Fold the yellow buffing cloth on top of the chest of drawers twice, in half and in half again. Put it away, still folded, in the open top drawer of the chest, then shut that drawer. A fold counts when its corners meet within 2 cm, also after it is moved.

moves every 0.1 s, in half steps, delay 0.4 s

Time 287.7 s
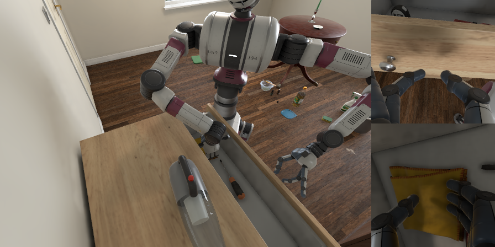C546 R524693390494595532537531413045t500468645i523530647m500530646r477530647e463607408 L598675344427557463455500589024t500522645i523399631m500480647r477399631e689592405

R496500494498500504500
hold
R498500500
hold
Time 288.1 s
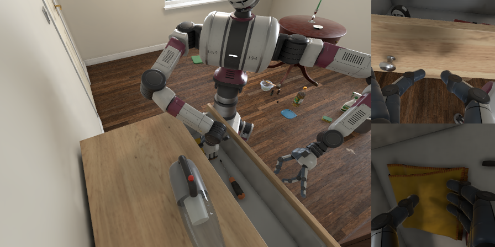C546 R522694389492595531536531412045t500468645i523530647m500530646r477530647e464607408 L598675344427557463455500589024t500522645i523399631m500480647r477399631e689592405

hold
R502494500
R502486500
R502480496504498500500e500496498
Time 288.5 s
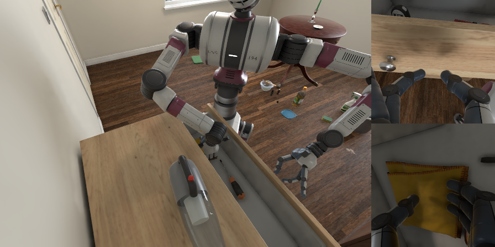C546 R522694389490595530535531412045t500468645i523530647m500530646r477530647e464606408 L598675344427557463455500589024t500522645i523399631m500480647r477399631e689592405

R504478492510498502500e512500495
R511476484518498505500
R517476473524496507500
R524482461526494509500
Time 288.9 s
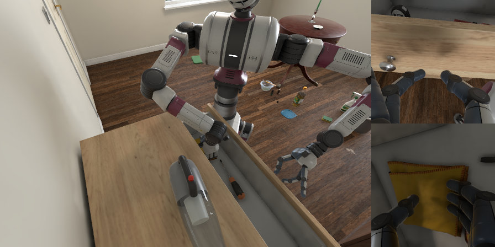C546 R522692389490595530535531412045t500468645i523530647m500530646r477531647e464605407 L598675344427557463455500589024t500522645i523399631m500480647r477399631e689592405

R526486457526494511500
R526490459522494511500
R521492465516494509500
R511496478508498504500
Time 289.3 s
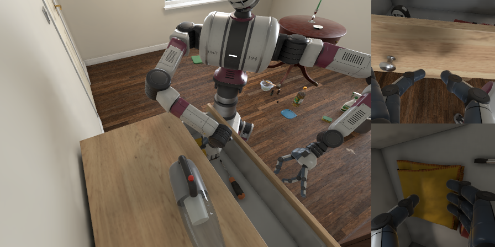C546 R524687384486589543536545418045t500468645i523530647m500530646r477531647e476606403 L598675344427557463455500589024t500522645i523399631m500480647r477399631e689592405

R502498492502500502500
hold
hold
R498484506494500498500 L498500500498498500500
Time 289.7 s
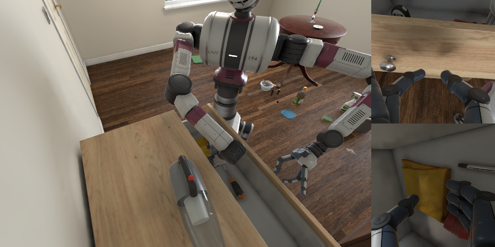C546 R529685377479581554536558427045t500468645i523530647m500530646r477531647e492608401 L598675344427557463455500589024t500522645i523399631m500480647r477399631e689592405

R493462514486500493500e434468499 L492502502498496500500
R489440524478502491500e406450506 L486502507500496502500
R485424531474504489500e395438514 L482502511500496502500
R483416535476512491500e401436520 L479502515498496500500
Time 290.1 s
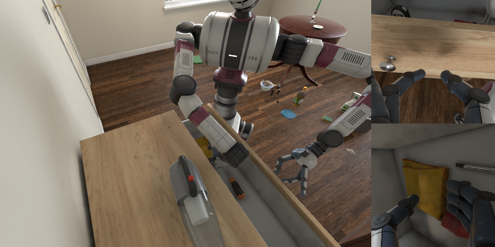C546 R529684376478581555535559428045t500468645i523530647m500530646r477531647e494608401 L598675344427557463455500589024t500522645i523399631m500480647r477399631e689592405

R478416537478518493500e409440526 L473502517498496500500
R474418537480524495500e415442532 L469502517500494502500
R472418539480528495500e420442539 L467502519500494502500
R468418541480530497500e422444545 L469500519498496502500e496526502
